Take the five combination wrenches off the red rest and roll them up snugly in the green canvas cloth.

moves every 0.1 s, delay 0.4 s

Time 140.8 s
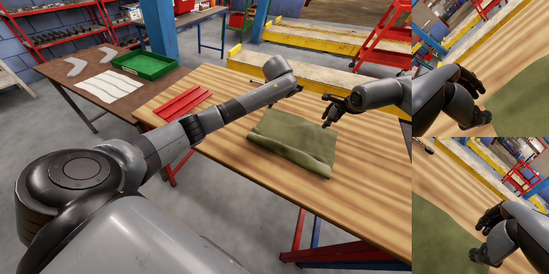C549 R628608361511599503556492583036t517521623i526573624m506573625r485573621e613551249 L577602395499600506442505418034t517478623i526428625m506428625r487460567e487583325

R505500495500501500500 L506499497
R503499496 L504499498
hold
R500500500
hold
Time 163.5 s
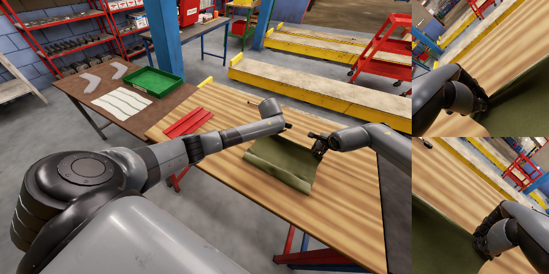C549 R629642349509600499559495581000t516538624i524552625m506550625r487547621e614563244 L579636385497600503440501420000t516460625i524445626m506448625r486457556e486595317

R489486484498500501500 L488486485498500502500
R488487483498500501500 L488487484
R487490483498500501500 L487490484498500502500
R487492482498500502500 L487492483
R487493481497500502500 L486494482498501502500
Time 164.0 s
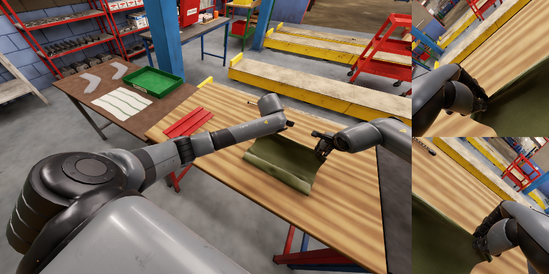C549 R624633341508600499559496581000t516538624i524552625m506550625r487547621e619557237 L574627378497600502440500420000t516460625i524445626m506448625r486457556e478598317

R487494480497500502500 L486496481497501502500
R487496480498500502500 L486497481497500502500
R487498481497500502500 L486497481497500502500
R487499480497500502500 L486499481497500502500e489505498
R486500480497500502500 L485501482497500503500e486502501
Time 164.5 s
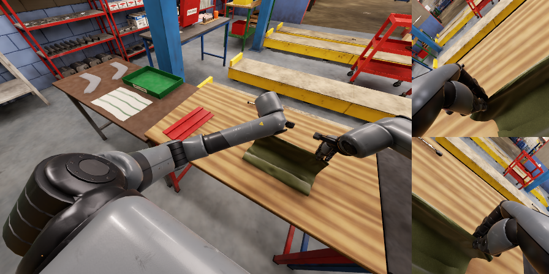C549 R617628332506600495559500581000t516538624i524552625m506550625r487547621e622552230 L567622368495600500439497421000t516460625i524445626m506448625r486457556e473602316

R487501481497500502500 L485501482497500503500e488502500
R487502481496500502500 L486501482497500503500e490504497
R487503480496500502500 L486503481496500503500
R488504481497500503500 L486504481496500503500
R488505481496500503500 L486506481497500503500
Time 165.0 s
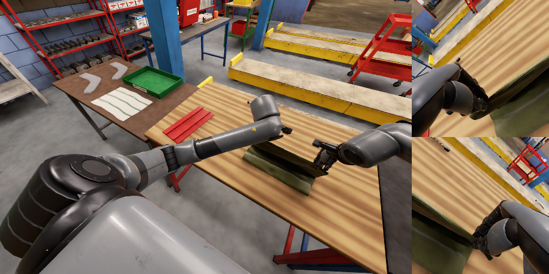C549 R609627321503600491559505580000t516538624i524552625m506550625r487547621e623550224 L560621358491599495439491421000t516460625i524445626m506448625r486457556e466605314

R487507481496500503500 L486507481497500503500
R487508482496500503500 L486508482496500503500
R487508482496500503500 L487509483496500503500
R488509482496500502500 L488510483496500503500
R489511481496500502500 L488510482496500503500
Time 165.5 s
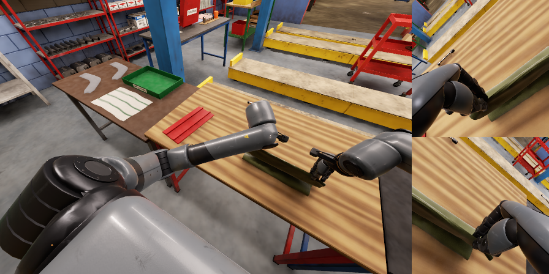C549 R602628311499599485559513580000t516538624i524552625m506550625r487547621e624549219 L553623347487599489440483422000t516460625i524445626m506448625r486457556e461608311

R489512482496500503500 L488510482496500503500
R489512483496500503500 L488510483496500503500
R489510484496499503500 L488510485496500503500
R490509486496500503500 L490509488497500503500
R493506490 L493508491497500502500
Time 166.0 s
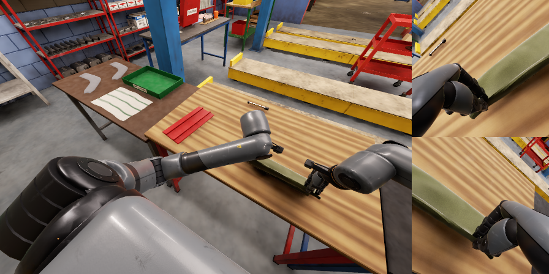C549 R595633300494598479558521579000t516538624i524552625m506550625r487547621e624550216 L546628338482597482441475423000t516460625i524445626m506448625r486457556e456612306

R496504494498500501500 L495505494498500502500
R498502497 L497503497
hold
R500501499
hold
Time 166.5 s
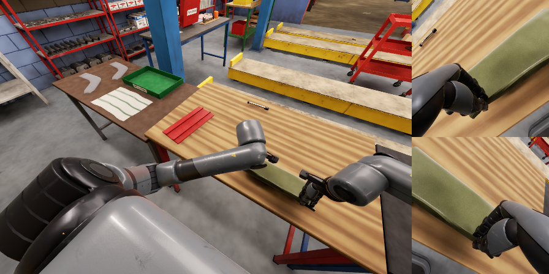C549 R590639293489596473557528577000t516538624i524552625m506550625r487547621e624551214 L540633330478595476442468425000t516460625i524445626m506449625r486457556e453615302

hold
hold
hold
R500500499 L499500499
R499501498 L498501498
R498502496 L497502497499500500500
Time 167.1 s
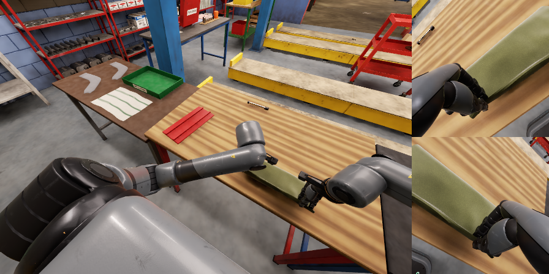C549 R589639292489595472557529577000t516538624i524552625m506550625r487547621e624552214 L540634329477594476443467425000t516460625i524445626m506449625r486457556e452615302

R497503495499500501500 L496503496
R496503493 L495503494499500501500
R495503492 L495504493
R495504492 L495504493
R495504493499500501500 L495504494499501500500
R495504494 L495504494
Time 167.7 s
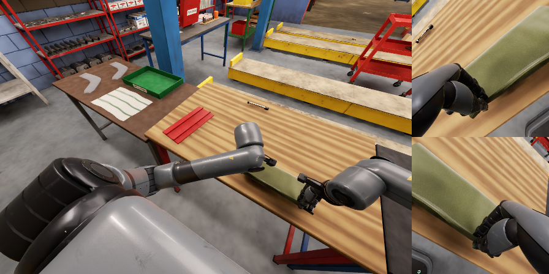C549 R588640290488595471557530577000t516538624i524552625m506550625r487547621e624552214 L538635328477594475443466425000t516460625i524445626m506449625r486457556e451615301

R495505494 L495505494499500501500
R495505494 L495506494
R495505493499500501500 L495506493
R496506493 L495506493
R496507494 L496506494
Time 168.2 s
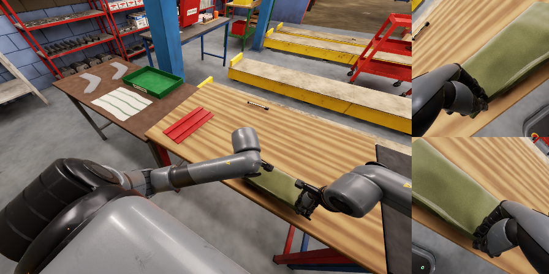C549 R585642286487595470556532576000t516538624i524552625m506550625r487547621e624553213 L536637324476594474443465426000t516460625i524445626m506449625r486457556e449616299

R496506494 L496505495
R497506495 L496505495499500500500
R497505495 L496505495
R497505495 L497505495
R498504497 L497504496e495499501
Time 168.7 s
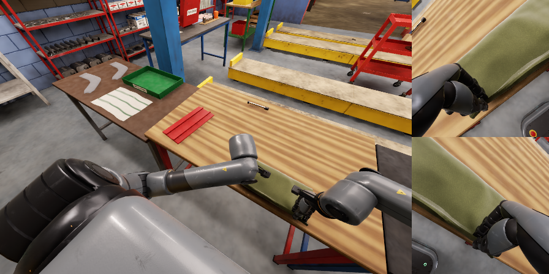C549 R583645283487594469556533576000t516538624i524552625m506550625r487547621e624554212 L534640321476593473443464426000t516460625i524445626m506449625r486457556e446617296

R498503498 L498503498
hold
hold
hold
hold
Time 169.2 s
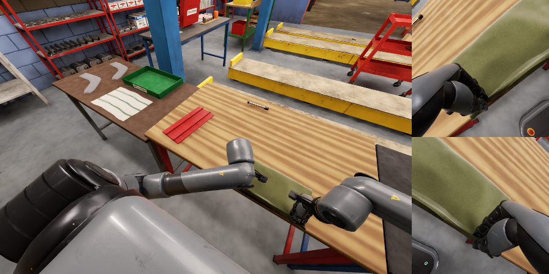C549 R581648281486594469556533576000t516538624i524552625m506550625r487547621e624555212 L532643318476593473443463426000t516460625i524445626m506449625r486457556e443617295

hold
L499500500
hold
hold
L500501500
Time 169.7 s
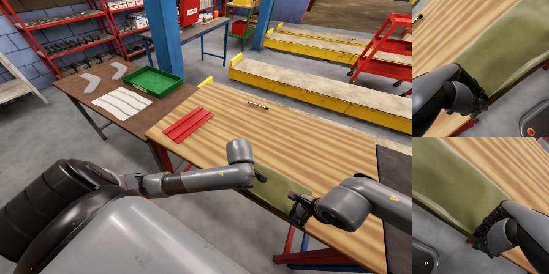C549 R581648281486594469556533576000t516538624i524552625m506550625r487547621e624555212 L532643318476593473443463426000t516460625i524445626m506449625r486457556e443617295

R500501499 L499502499501500500500
R499503499501500499500 L499504499
R499505499 L499505499
R499506499501499499500 L499506499501500499500
R499506498501499499500 L499506499
R500506498501500499500 L499505499501500500500
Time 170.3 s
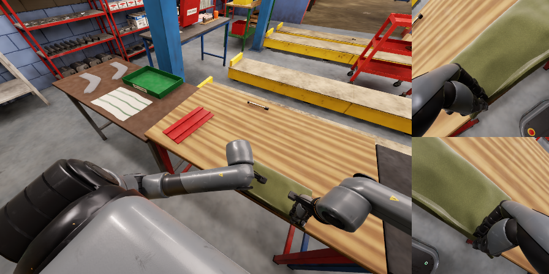C549 R581648281487594470556533576000t516538624i524552625m506550625r487547621e624555212 L532644318476593473443464426000t516460625i524445626m506449625r486457556e442617295

R500505498 L499505499501500500500
R500504499501500499500 L500504499501499499500
R499503499 L500502499
L499501499501500500500
R500500500
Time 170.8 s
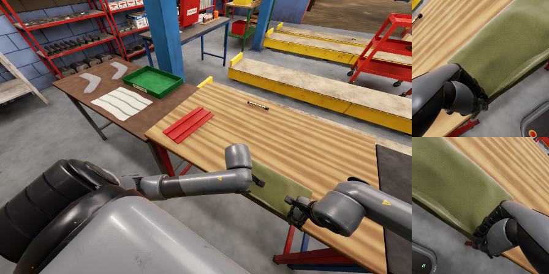C549 R580652280489595471556530577000t516538624i524552625m506550625r487547621e624557212 L531647317476594475443465426000t516460625i524445626m506449625r486457556e441617294

L500500500
hold
hold
hold
R500499499t503524490i499486494m500493496r500501500 L500499500t503474489i499514494m500511494r500500501
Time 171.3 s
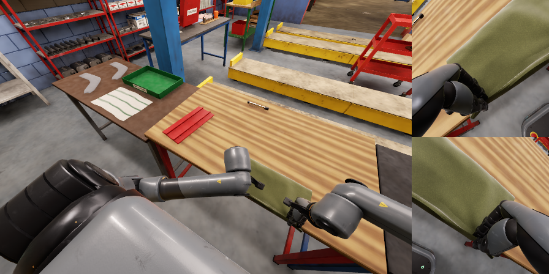C549 R580653280489595472556529577000t516538624i524552625m506550625r487547621e624558212 L531648317477594476443467425000t516460625i524445626m506449625r486457556e440617293

R500498499t502511495i500496498m500502499r499508501 L500498500t502488494i500504497m500501497r500501504
R500496499t501494499i501512501m500514500r499516501 L500496500t501507498i501491499m500488499r500501505
R500494499t500485500i502517500m500519501r498517500 L499494499t500517499i501486500m500483500r500503507
R500492499t500482501i502517499m500516500r499510499 L499492499t500519500i501485500m500482501r500502507
R500490500t500489501i501509499r499509499 L500490500t500512501i501491500m500491501
R500488501t500497500m500502500 L501488501t500504500i500497499m500498500
R501488502 L502487502
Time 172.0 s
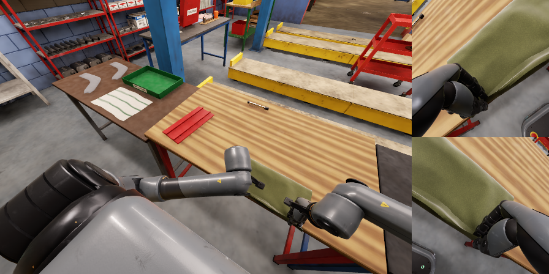C549 R580652280489595472556529577000t517539623i524555625m506555624r487555622e624557212 L531647317477594476443467425000t517459623i524443625m506445623r487458560e440617293

R501492501 L501491502i500501500
hold
hold
Rm500500499
hold
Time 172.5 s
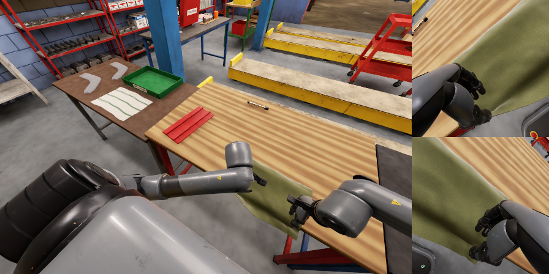C549 R581646280489595472556529577030t517523624i526570625m506570625r485570621e624554211 L532641317477594476443467425030t517477623i526430624m506430625r487460567e442617294

hold
R501497503t500499500i500501500m500501500r500501500 L501498502t500502500i500497500m500498500
R502495505501500499500t500493500i501507500m500507500r499507500 L503496504501500499500t500508500i501492500m500492500
R503493508502500499500t500487500i501512500m500512500r499512500 L505494507502500498500t500513500i501487500m500487500
R505491510502500498500t500484500i501515500m500516500r499514500 L506492510502500498500t500515500i501485500m500485500
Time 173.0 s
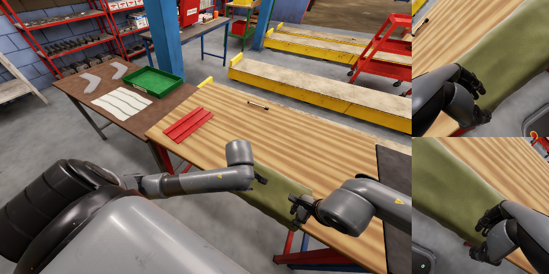C549 R581645280489595472556529577030t517524624i526570625m506570624r485570621e624554210 L532640318477594476443467425030t517477623i526430624m506430624r487460567e442617295

R507490512503501498500r499511500 L507490512503500498500
R508489514503501498500 L509490513503500497500
R510490515503500497500 L511491514504500497500
R510492516504500497500i500501500 L511492515504500497500
R510494517505500497500 L511494517504500497500
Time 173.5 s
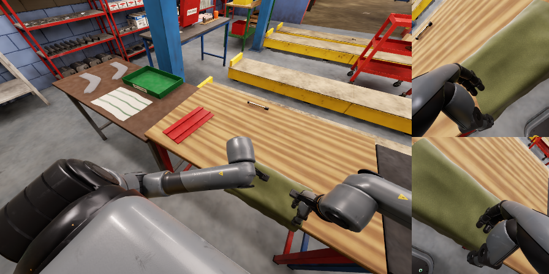C549 R582642283491596474557526578054t517512624i527582625m506582624r484582621e625553211 L533638321479595478442470424055t517489623i527417625m506417625r487460567e444617296

R511494517505500497500 L511495517504500496500
R512495517504500497500 L511496517505500496500
R512497517504500496500e500498507 L511497516505500497500
R511499517505500496500e500498507 L511499516505500497500
R511500518505500497500 L512500516505500496500
